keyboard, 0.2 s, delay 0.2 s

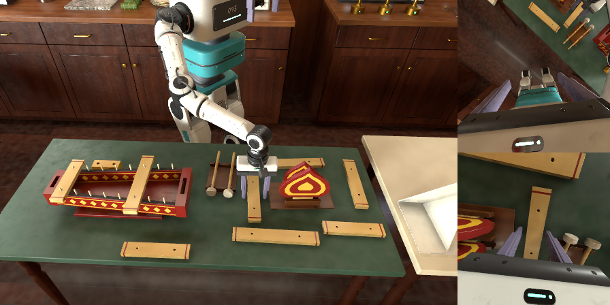R 93 855 714, 0 100 0, -100 0 2, 62. L 125 391 1162, 0 100 0, -69 0 -72, 128. Base. Camera 871, 0 68 74, 100 0 0

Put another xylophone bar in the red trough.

R> r1 x31
